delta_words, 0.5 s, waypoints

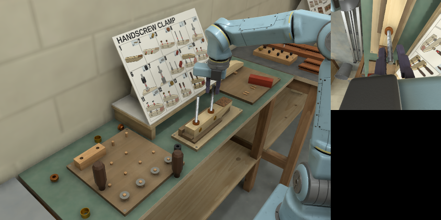R 172 519 868, 1 100 0, -96 1 27, 20. Base. Camera 665, 0 57 82, 100 0 0

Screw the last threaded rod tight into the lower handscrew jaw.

R left 4 away 3 ccw 19 close 19 B500500500
